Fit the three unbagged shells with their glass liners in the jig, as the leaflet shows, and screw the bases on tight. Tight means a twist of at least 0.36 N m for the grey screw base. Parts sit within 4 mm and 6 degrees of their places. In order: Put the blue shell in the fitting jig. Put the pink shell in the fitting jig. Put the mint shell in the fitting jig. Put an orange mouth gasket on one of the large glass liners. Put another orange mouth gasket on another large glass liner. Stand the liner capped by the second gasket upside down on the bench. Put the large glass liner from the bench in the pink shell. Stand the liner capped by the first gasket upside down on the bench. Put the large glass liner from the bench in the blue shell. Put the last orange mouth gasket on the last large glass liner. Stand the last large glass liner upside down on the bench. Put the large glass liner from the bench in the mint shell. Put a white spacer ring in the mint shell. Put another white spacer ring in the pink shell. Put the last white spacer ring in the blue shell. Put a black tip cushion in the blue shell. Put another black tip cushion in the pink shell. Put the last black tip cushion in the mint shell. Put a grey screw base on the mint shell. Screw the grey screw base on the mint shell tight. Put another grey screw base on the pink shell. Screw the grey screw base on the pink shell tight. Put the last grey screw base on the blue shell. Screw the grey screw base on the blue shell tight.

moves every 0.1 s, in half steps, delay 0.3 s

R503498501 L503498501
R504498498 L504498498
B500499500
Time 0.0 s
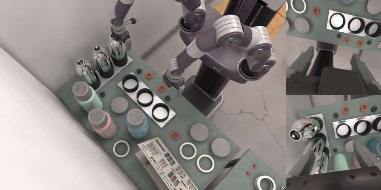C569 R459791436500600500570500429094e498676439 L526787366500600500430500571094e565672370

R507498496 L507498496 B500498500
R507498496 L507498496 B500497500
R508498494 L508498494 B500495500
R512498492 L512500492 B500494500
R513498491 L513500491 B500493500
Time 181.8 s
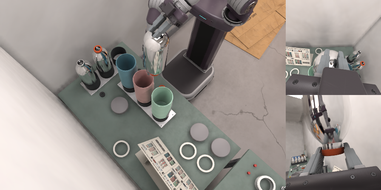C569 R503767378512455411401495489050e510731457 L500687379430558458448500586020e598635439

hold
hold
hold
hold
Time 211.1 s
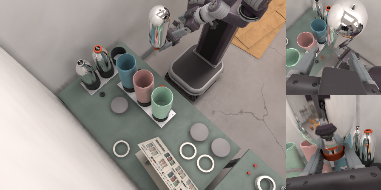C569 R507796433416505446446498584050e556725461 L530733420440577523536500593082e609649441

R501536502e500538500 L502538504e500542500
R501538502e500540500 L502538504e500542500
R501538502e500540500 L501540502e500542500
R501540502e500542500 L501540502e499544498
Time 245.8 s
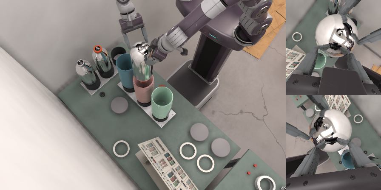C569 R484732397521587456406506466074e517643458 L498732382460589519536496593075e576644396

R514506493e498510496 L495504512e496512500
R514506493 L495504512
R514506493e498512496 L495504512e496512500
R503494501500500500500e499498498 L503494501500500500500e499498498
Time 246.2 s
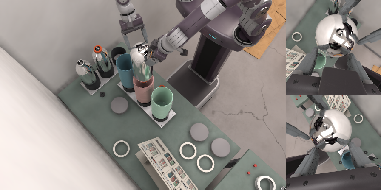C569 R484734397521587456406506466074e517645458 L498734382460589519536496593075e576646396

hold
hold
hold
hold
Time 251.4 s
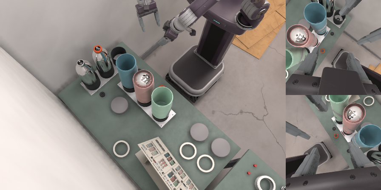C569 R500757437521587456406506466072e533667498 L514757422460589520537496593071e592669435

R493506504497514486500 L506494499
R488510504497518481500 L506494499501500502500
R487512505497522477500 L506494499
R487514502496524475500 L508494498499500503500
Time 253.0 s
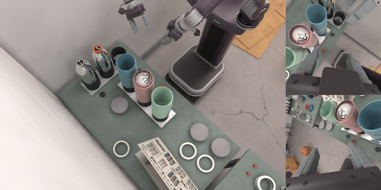C569 R489766439536566434419557512072e513680498 L518753421456588520537497593071e596667436

R486512503496522475500 L508492498
R486514503496522475500 L509492500499500503500
R483512502496522475500 L510492497
R483512502496522475500 L510494497501502502500
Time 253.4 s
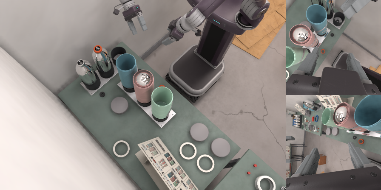C569 R485769439537557427432571521072e507685499 L519752420456587521537497593071e598666436

R483512502496522475500 L508494498
R481512503496522475500 L508494498501500502500
R482512505496522475500 L510492497
R482514505494520476500 L510492497501500502500
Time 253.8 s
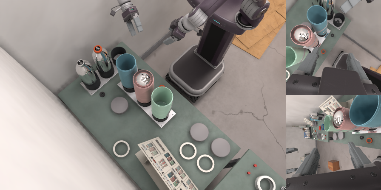C569 R481772440534547419454584529072e502691501 L520751420454586521538498593071e599665436

R482514505494520476500 L510492497
R484514504494522476500 L507492496499500503500
R482514505494522474500 L507492496499500503500
R482514505494522474500 L510494497501500502500
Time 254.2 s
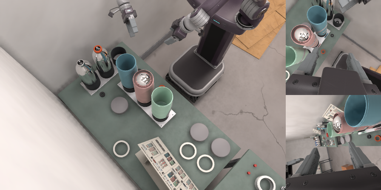C569 R476775441529538412476592532072e497697502 L522750419453586522538497593071e601665436

R482514505494522474500 L511494499501500502500
R483516502494522474500 L511494499
R483516502492522475500 L508494498501500502500
R482514505493522477500 L508494498
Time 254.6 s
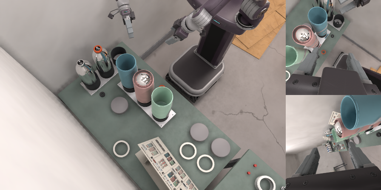C569 R471779441521529407500595530072e494703504 L523748418452585522538498593071e602664436

R481514507493520477500 L508494498501502502500
R481514507492520475500 L509492500
R483516506492522475500 L510492497499500503500
R483514506492522475500 L510492497
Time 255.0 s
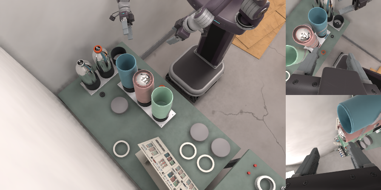C569 R468782442512522403520595524072e491709505 L524748418451584522538498593071e604664437

R481514507492522475500 L510494497501500502500
R479514506490522476500 L509494495
R480516506490522476500 L507492496501500502500
R482518505490522476500 L508492498
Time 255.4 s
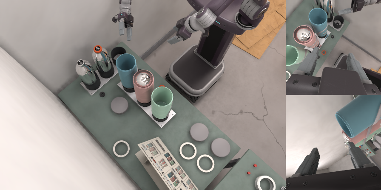C569 R462786444499514401543589512072e489714506 L525746418450584522538499592071e605663437

R482518505490522476500 L511494499501500502500
R480516506489522479500 L511494499
R480516506489522479500 L510494497499502503500
R480518506489522479500 L510492497
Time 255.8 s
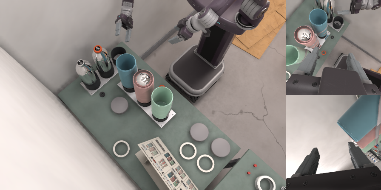C569 R457790445485508401560580498072e487720507 L526745417449583523538498592071e606663437

R479518506488524477500 L508492498501500502500
R479518506486524478500 L508494498502500504500
R480518506487524480500 L508494498
R478518505487524480500 L510494497
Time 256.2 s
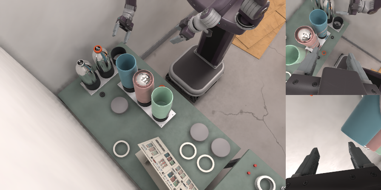C569 R453794446471504405571568481072e487726505 L528744416448582523539499592071e608662438

R478518505487524480500 L510494497
R478518505486524480500 L509494495501500502500
R478518505484524481500 L508492498
R478518505484524481500 L508492498499500503500
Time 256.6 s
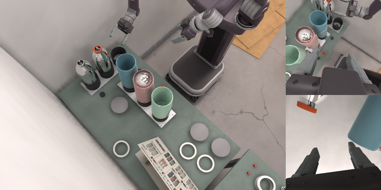C569 R447799447455501411576553462072e487731503 L529743416447581523539499592071e609662438

R478518505485524483500 L508492498499500503500
R475518504483526484500 L510494497501500502500
R476518501484526486500 L511494499501500502500
R476518501486526485500 L510494497
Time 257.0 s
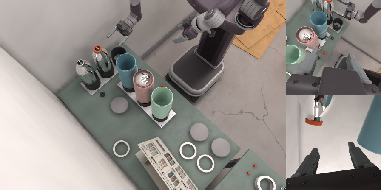C569 R442803448440499420574536444072e487736498 L530742415446581523539500592071e610661438

R476518501486526485500 L510492497501502502500
R476518501484528486500 L508492498
R477518498484528486500 L508494498501500502500
R479516498485526488500 L508494498
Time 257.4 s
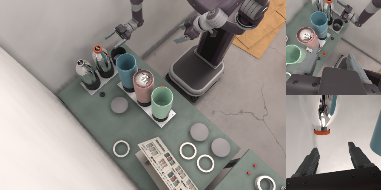C569 R436808449426498433566520427072e489741492 L532740415445580524539500592071e612661439

R486512498488520490500 L508494498499500503500
R490506498492512493500
R496500500498506496500
R500498500 L504498503
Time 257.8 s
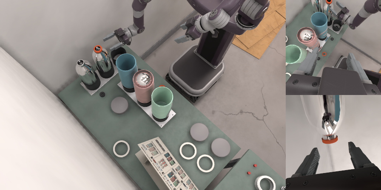C569 R430812449415499448552504415072e493746485 L533739414444579525540500592071e613661439

hold
hold
hold
hold
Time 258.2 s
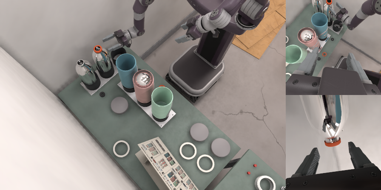C569 R429814449412500453547500412072e494746483 L533739414443579524540500592071e613661439

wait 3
R497498499
R492498497500500500497
R486500494500500500507
R479502490500500500506
R475502490
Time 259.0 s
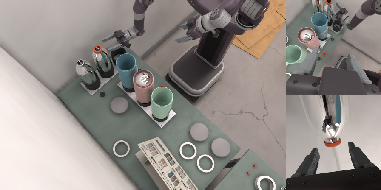C569 R428814448412500453547500412072e494747483 L534739414443579524540500592071e613661439

R474500489
R476500488
R477500489499500498496
R476498488
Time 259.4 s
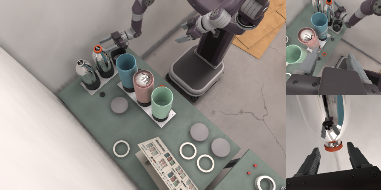C569 R423814446412500453547500412067e493749483 L533739414443579524540500592071e613661439

R480498488500500500500
R486496489
R492496493
R496496497
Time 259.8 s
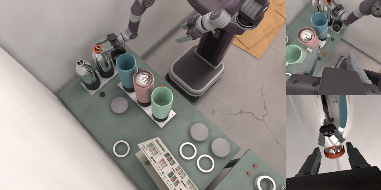C569 R417815443412500453547499412063e493751484 L533739414443579524540500592071e613661439

hold
hold
hold
R503498501500500500460
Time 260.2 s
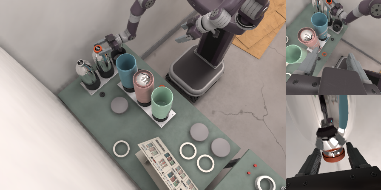C569 R415814442412500453547500412063e494753484 L533739414443579524540500592071e613661439

R503498501500500500460
R503498501500500500460
R503498501500500500490
R503498501500500500490
R503498501500500500490
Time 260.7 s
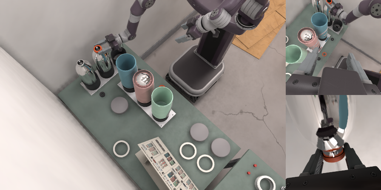C569 R415814442412500453547500412050e493753484 L534739414443579524540500592071e613661439

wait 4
R503490501
R503478501
R501460497
R501450497 L504498500
R502440499
R500438500
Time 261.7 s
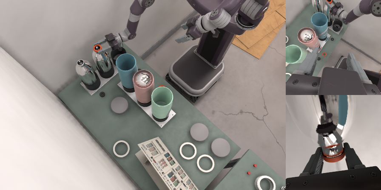C569 R415812442412500453547500412050e493751483 L533739414443579524540500592071e613661439

R500436500
R502432499
R502436499
R505444502
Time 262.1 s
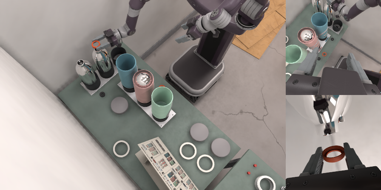C569 R415800442412500453547500412050e493739483 L534739414443579524540500592071e613661439

R520456512
R534468523
R547480530
R554488531
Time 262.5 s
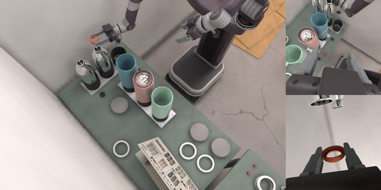C569 R416787442412500453547500412050e494727483 L534739414443579524540500592071e613661439

R557494529501498502500e499482503
R557496527 Le496502497
R556498521499496503500
R559502519
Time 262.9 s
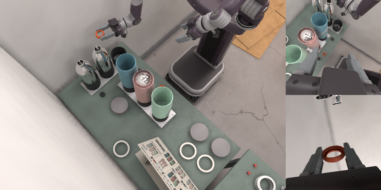C569 R426784448412501453547500412050e495718485 L534739414443579524540500592071e613661439

R560498516498496501500
R562502516
R560502512498496501500e499504489
R558500508 Le496502497
